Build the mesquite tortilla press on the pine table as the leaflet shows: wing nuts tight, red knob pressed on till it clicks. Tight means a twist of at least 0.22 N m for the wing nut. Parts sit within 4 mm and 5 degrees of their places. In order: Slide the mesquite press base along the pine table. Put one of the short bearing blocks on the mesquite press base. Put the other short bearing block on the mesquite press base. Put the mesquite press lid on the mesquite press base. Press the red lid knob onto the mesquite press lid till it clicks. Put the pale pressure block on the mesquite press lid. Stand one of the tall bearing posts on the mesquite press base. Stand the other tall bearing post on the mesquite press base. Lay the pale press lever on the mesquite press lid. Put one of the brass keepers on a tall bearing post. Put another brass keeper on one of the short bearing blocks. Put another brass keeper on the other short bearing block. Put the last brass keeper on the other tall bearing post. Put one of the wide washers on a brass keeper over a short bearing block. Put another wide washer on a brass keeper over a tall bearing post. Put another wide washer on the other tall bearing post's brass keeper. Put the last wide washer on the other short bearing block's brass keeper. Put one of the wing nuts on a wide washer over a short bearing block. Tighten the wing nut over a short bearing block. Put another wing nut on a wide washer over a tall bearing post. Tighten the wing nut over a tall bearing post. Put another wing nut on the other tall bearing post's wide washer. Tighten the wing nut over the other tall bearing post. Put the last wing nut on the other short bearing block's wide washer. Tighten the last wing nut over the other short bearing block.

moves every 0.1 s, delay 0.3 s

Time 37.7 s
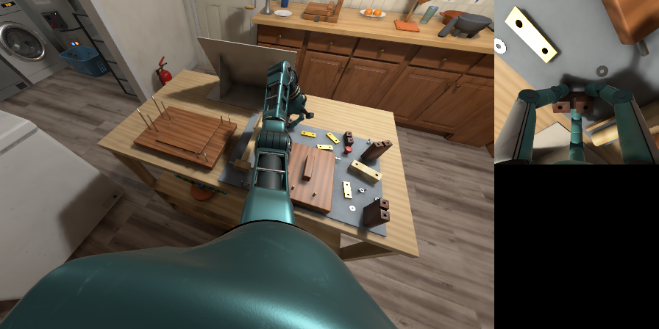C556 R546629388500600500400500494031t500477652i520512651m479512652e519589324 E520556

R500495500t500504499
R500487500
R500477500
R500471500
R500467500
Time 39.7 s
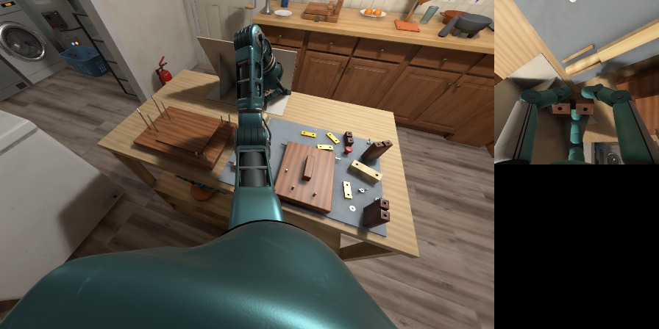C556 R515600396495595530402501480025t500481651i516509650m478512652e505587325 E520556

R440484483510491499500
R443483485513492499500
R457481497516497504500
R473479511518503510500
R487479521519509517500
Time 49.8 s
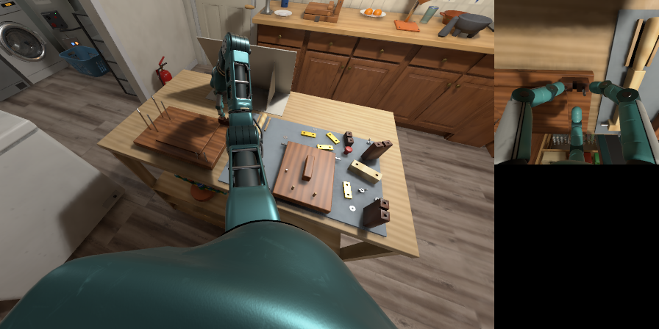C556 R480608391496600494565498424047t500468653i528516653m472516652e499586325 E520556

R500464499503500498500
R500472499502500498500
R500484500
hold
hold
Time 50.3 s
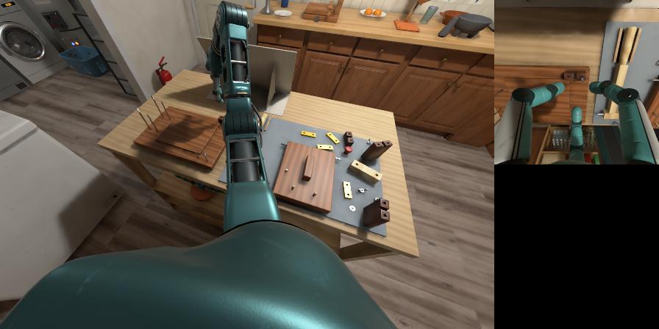C556 R480591391499600499565500424047t500469653i528516653m472516652e498577327 E520556

B500500499
B500500492
B500500478
R502500500 B500500462
B500500448
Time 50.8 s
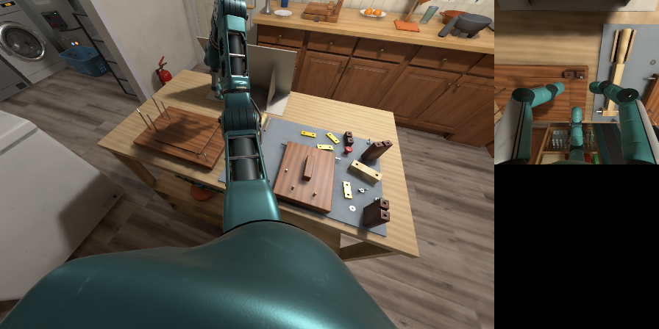C556 R480589391500600499565500424047t500469653i528516653m472516652e497574327 E520556

R503499500 B500500437
B500500430
R501499500 B500500425
B500500424
B500500427
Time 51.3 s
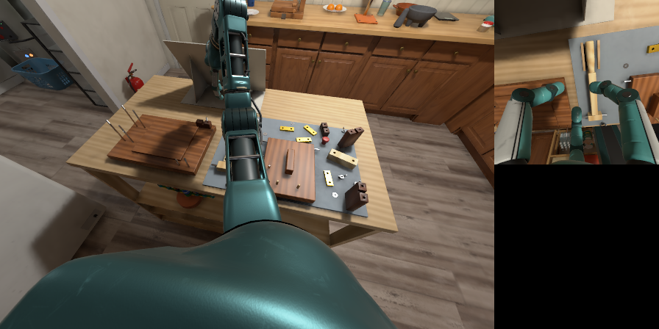C556 R481589391500600500565500424047t500469653i528516653m472516652e495574327 E520556

B500500434
B500500444
B500500455
R498500499 B500500469
B500500485
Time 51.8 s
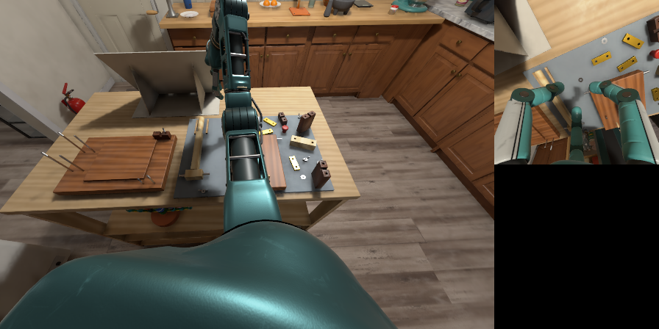C556 R481588391500600499565500424047t500469653i528516653m472516652e495573327 E520556

R497501500
R498500500
R499500500
hold
hold
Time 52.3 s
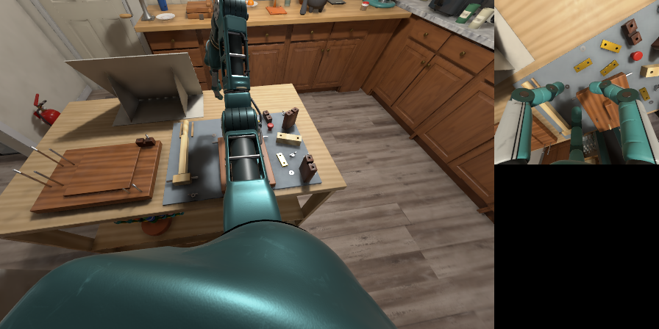C556 R480589391500600500565500424047t500469653i528516653m472516652e497574328 E520556

R515501505500499500500
R531502510500497500500
R548505514500496500500
R557509515500496500500
R560514515500496500500
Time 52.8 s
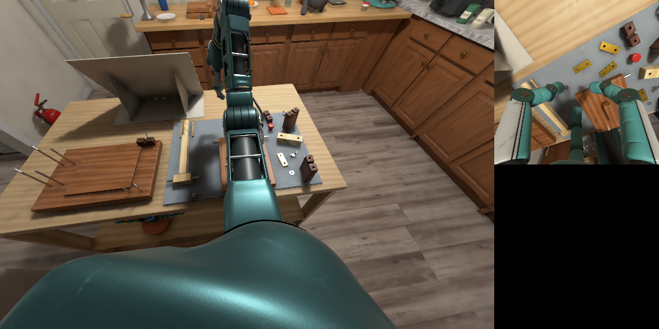C556 R484589392500600500566499425047t500469653i528516653m472516652e499573328 E520556

R558519513501495500500
R554527510501495500500
R549534507501496500500
R535539505
R520537503500499500500
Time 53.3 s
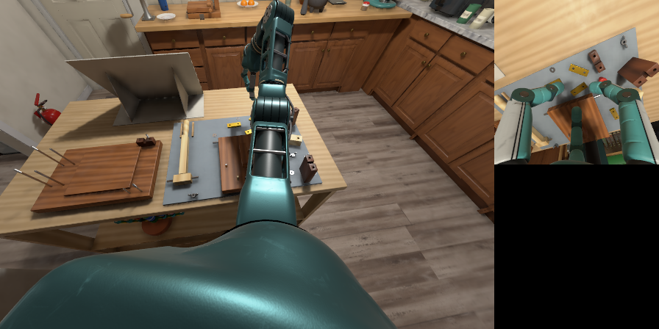C556 R513596399500600500572500430047t500469653i528516653m472516652e516567328 E520556

R507524501
hold
hold
hold
R500517501
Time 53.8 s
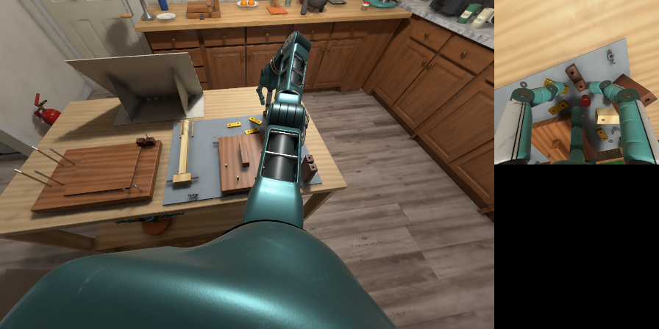C556 R525612401500600500574500433047t500469653i528516653m472516652e525569326 E520556

R501533501
R500539501
R500532501
R500524500
R500515500
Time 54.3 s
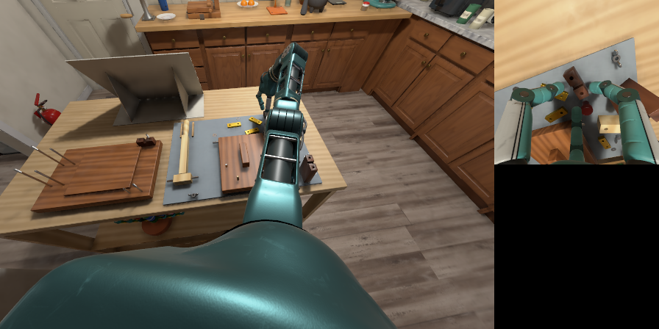C556 R525620401500600499574499433047t500469653i528516653m472516652e525573326 E520556

R500507500
hold
R500502500
hold
Rt500503500i497498500m502499500
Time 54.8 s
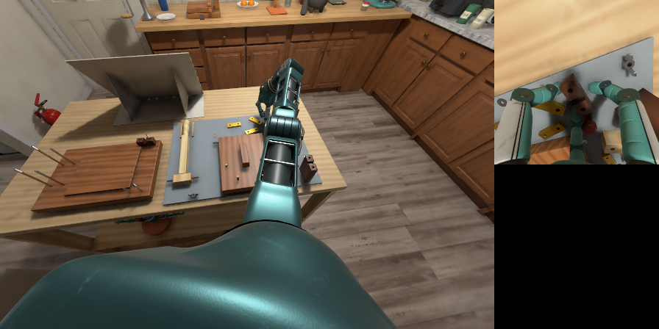C556 R525629402500600500574500433047t500469653i527516653m472516652e525578326 E520556

Rt500509500i493496500m507496500
Rm507496500
Rt500504498i495497498m505497498
Rt500507497i490494496m509495496
Rt500509497i488493495m511494496
Rm509495497
hold
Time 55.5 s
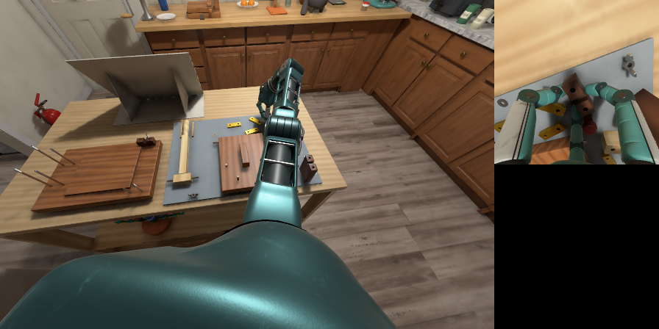C556 R525629402500600500574500433032t500476652i521512652m479512651e525578325 E520556

hold
R500497500
R500492500
R500482500
R500474500
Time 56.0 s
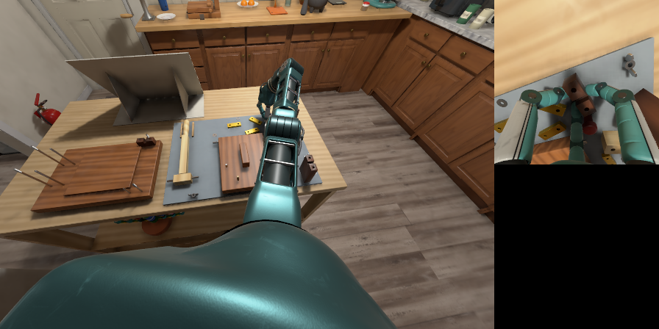C556 R525629401500600500574500433025t500481651i521512652m484509650e525578325 E520556

R500468499
R500469500
R500480500
R500492500
hold
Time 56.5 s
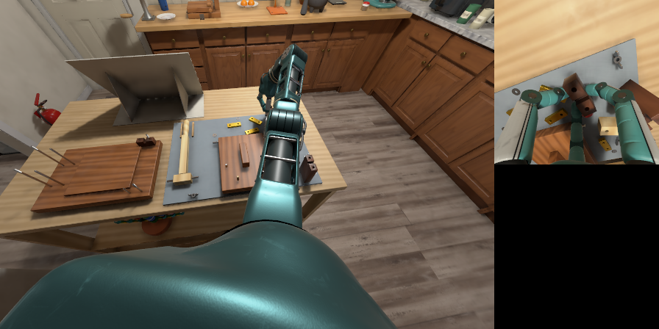C556 R525618401500600500574500433025t500481651i521512652m484509650e525574326 E520556

hold
hold
R500498499
R500494500
R500489500e500492499
R500485500e500487499
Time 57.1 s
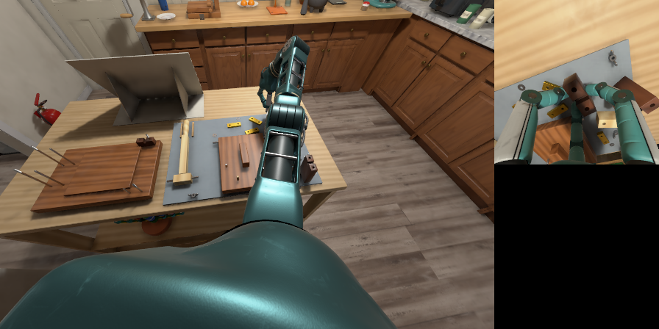C556 R525614401500600500574500433025t500481651i521512652m484509650e525570326 E520556

R500481500e500483499
R500485500e500485499
R500487500e500488499
R500490500e500490499
R500487500e500487499
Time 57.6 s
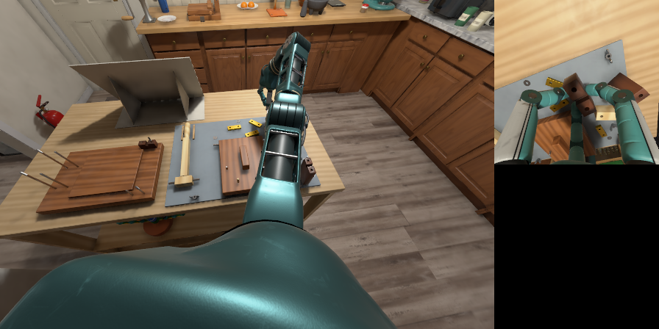C556 R525611401500600500574500433025t500481651i521512652m484509650e525569327 E520556

R500484500e500484499
R500483500e500484499
R500486500e500487499
R500490500e500490499
R500488500e500488499
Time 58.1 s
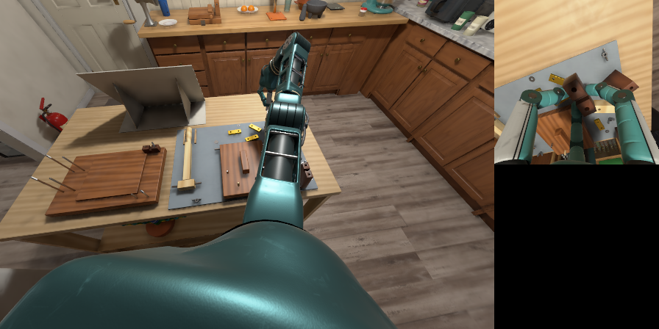C556 R525612401500600500574500433025t500481651i521512652m484509650e525570327 E520556

R500484500e500485499
R500485500e500485499
R500486500e500486499
R500489500e500489499
R500486500e500487499
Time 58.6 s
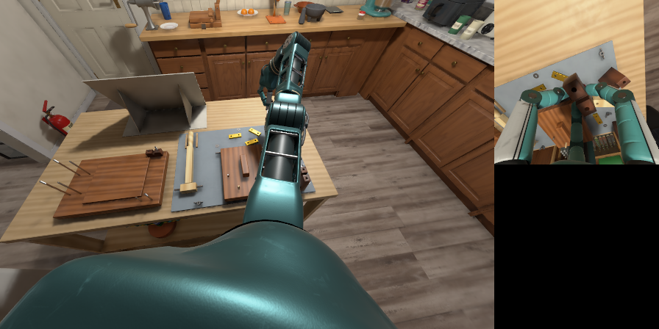C556 R525612401500600500574500433025t500481651i521512652m484509650e525570327 E520556

R500484500e500485499
R500485500e500486499
R500489499e501490499
R501488500e500488499
R501487500e500487499
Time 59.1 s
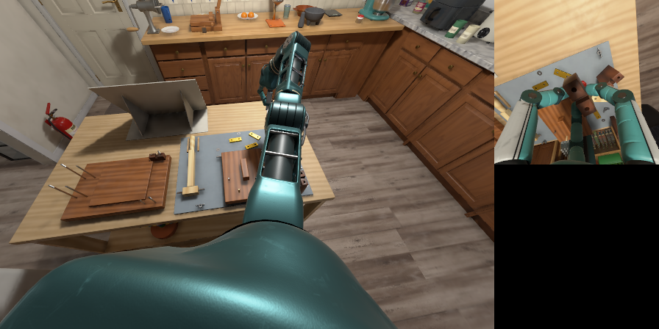C556 R525611401500600500574500433025t500481651i521512652m484509650e525569327 E520556

R500486500e500486499
R500484500e500485499
R500487500e500487499
R500488500e500489499
R500490500e500490499
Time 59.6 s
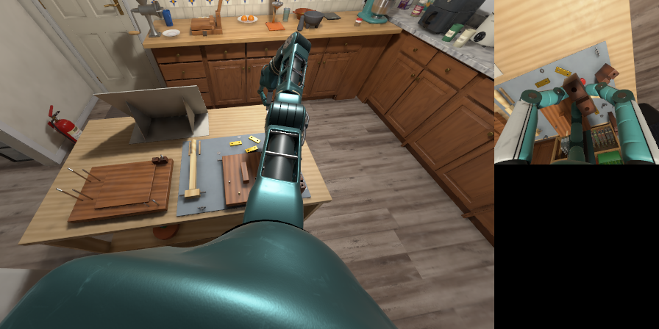C556 R525612401500600500574500433025t500481651i521512652m484509650e525570326 E520556

R500486500e500486499
R500482500e500482499
R500481500e500482499
R500486500e500486499
R500489500e500490499
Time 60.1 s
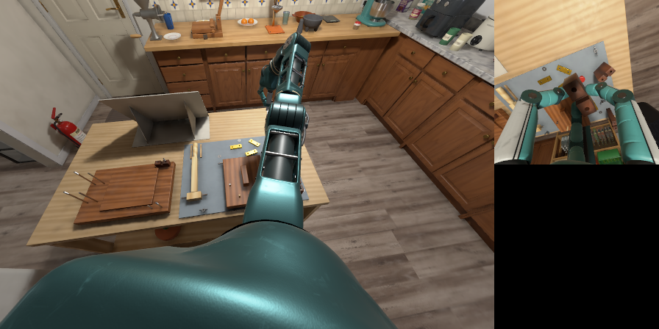C556 R526612401500600500574500433025t500481651i521512652m484509650e525570326 E520556

R500491500e500492499
R500489500e500489499
R500485500e500484499
R500482500e500482499
R500484500e500485499
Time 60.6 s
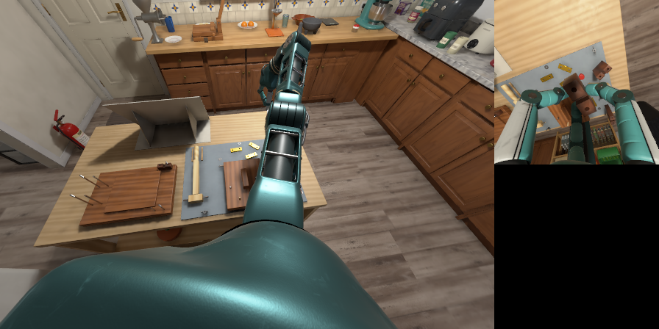C556 R526612401500600500574500433025t500481651i521512652m484509650e525570326 E520556

R500489500e500490499
R500491500e500492499
R500490500e500491499
R500488500e500489499
R500491500e500491499
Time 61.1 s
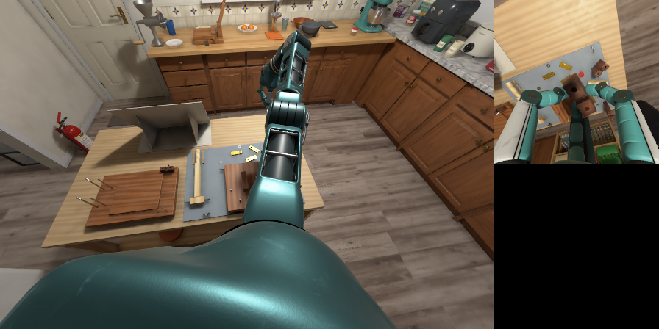C556 R526611401500600500574500433025t500481651i521512652m484509650e525569327 E520556

R500493500e500493499
R500494500e500494499
R500491500e500491499
R500485500e500486499
R500486500e500487499
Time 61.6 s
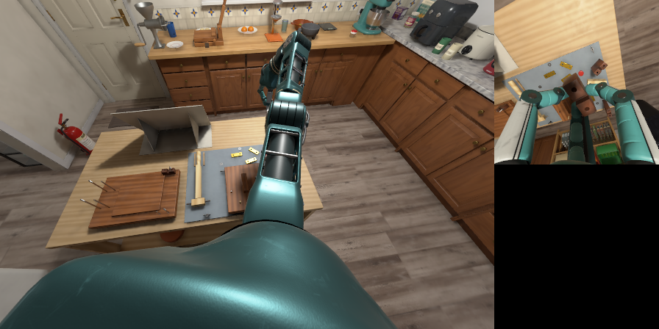C556 R526611401500600500574500433025t500481651i521512652m484509650e525569327 E520556

R500490499e500491499
R500488500e500488499
R500487501e500486499
R500489500e500489499
R500488500e500489499
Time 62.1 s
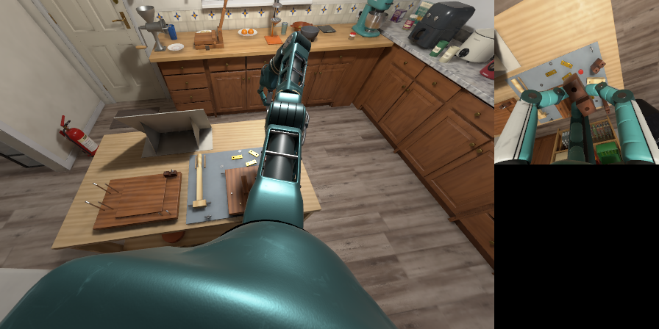C556 R526612401500600500574500433025t500481651i521512652m484509650e525570327 E520556

R500490500e500491499
R500493500e500494499
R500496500e500495499
R500493500e500493499
R500493500e500493499
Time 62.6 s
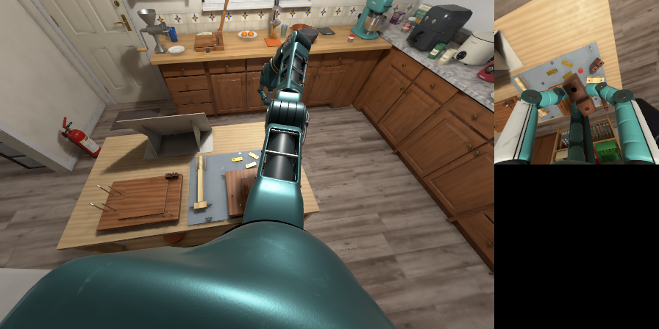C556 R525611401500600500574500433025t500481651i521512652m484509650e525568327 E520556

Re500495499
R500499500
hold
hold
hold
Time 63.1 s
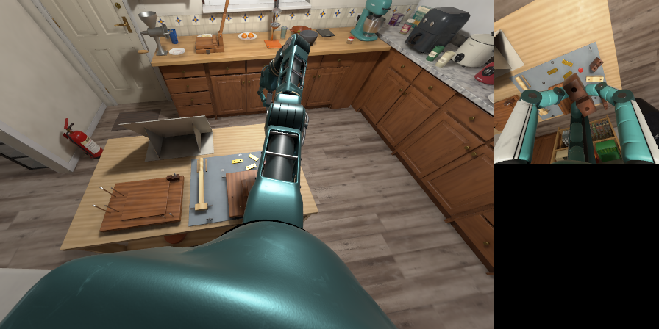C556 R525613401500600500574500433025t500481651i521512652m484509650e525570327 E520556

R483499495501497501500
R464499489501493500500
R448501484501489500500
R441501482502487500500
R438502480503485500500
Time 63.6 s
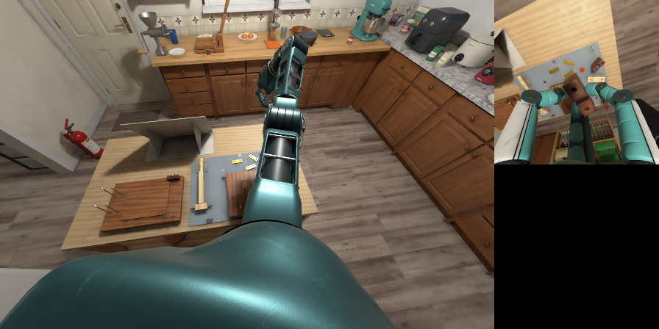C556 R521613400499600501576501435025t500481651i521512652m484509650e524572326 E520556

R438502478503485500500
R440502477504485500500
R441503476505485500500
R441503475506485500500
R441504474507485500500
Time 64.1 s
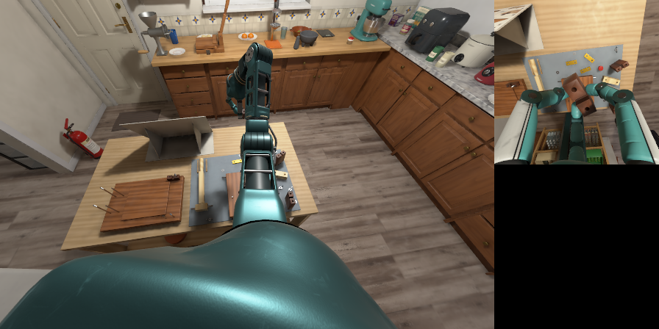C556 R491614390500600506589503455025t500481651i521512652m484509650e509591324 E520556

R443505471506484501500
R446507468505484501500
R448508465505484501500
R450509463505484501500
R452510460504484500500
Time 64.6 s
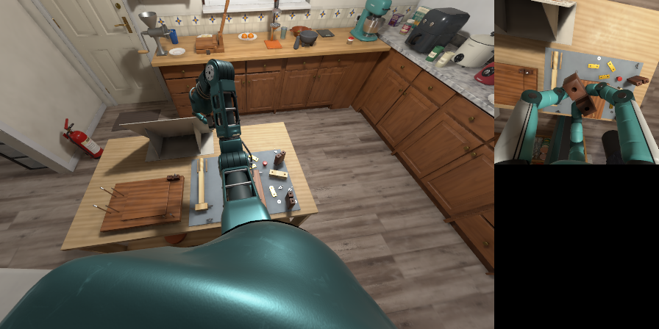C556 R461616377496598517598507482025t500481651i522512652m484509650e493604317 E520556

R455513457503484500500
R456515457504484500500
R457516457505484501500
R460519455504484501500
R465523454502484500500
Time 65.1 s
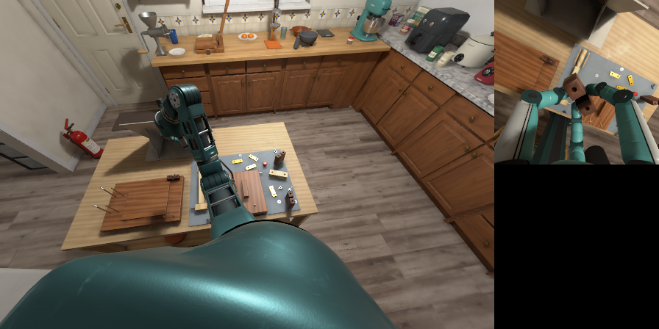C556 R436622356490597523599508511025t500482651i522512652m484509650e479614305 E520556

R472527452499485498500
R479531451497486497500
R483536451496487496500
R486539453496487495500
R489544457496488495500
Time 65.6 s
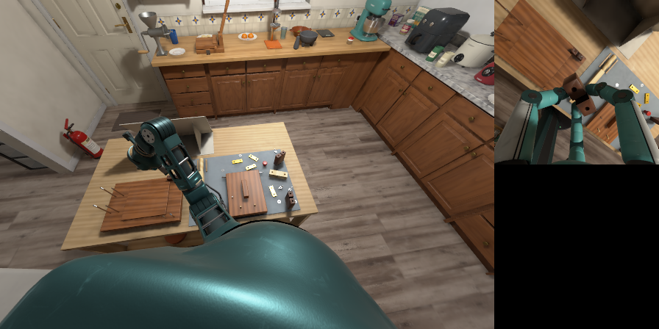C556 R418634332485596524592505538025t500482651i522512652m484509650e472625290 E520556

R493548461496489495500
R501551465495491494500
R507552469493494493500
R509552476494496493500
R507547483495497495500
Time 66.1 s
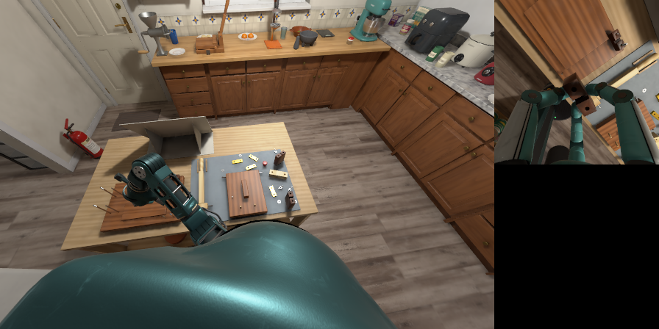C556 R412656310489598515582500557024t500482651i522512652m484509650e473634275 E520556

R505530491497499497500
R502511497
R500501500500500500500
hold
R499499501
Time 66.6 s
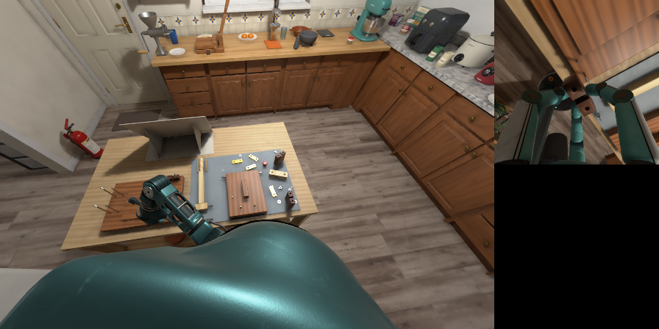C556 R416678300498600506579498561024t500482651i522512652m484509650e479640267 E520556

R494500506
R489502510500499500500
R488506511
R490510509
R495510505
R498508502500500500500
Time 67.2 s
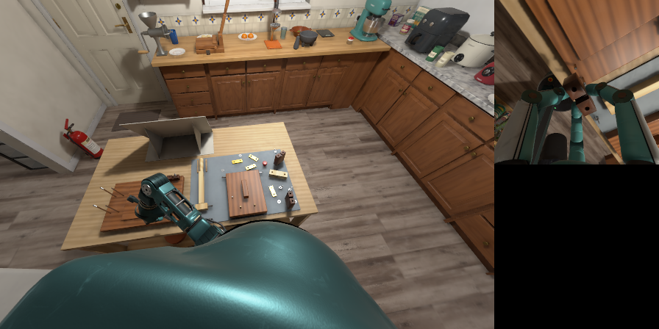C556 R413678302498600506578498562024t500482651i522512652m484509650e477638269 E520556

R501507500
R501507499
hold
R500502500
hold
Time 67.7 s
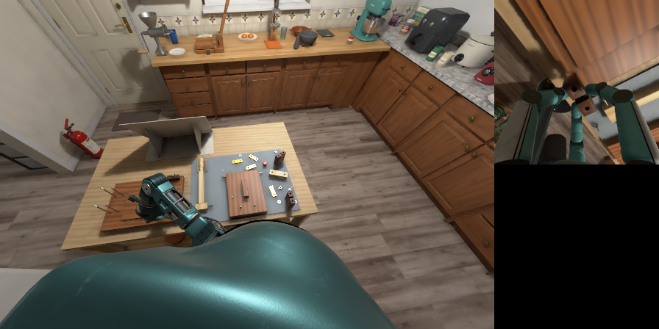C556 R411683304499600506578498562024t500482651i522512652m484509650e475637270 E520556

hold
R500510500
R500521500
R500526499
R500524499
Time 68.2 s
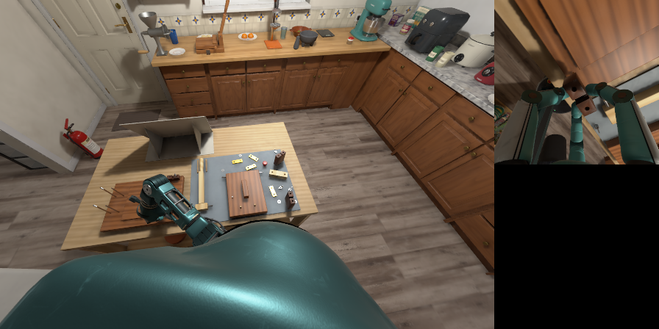C556 R411684304499600506578498562024t500482651i522512652m484509650e475637270 E520556

R500518500
R500512500
hold
hold
R500500500
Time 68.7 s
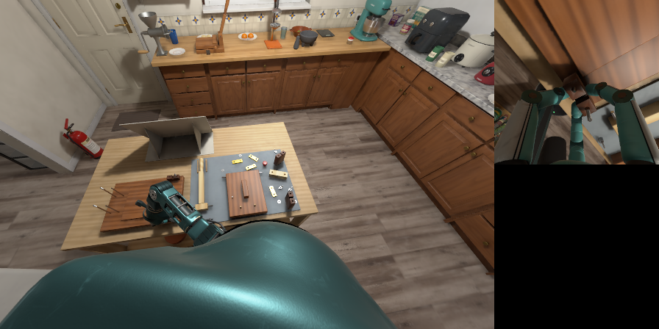C556 R411696304499600506578497562024t500482651i522512652m484509650e476638269 E520556

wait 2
Rt500499500i492495497m501500500
Rt500492501i500500499m494504502
Rt500488502i505503500m489506503
Rt500488502i506503500m489506502
Rt500490501m490506501
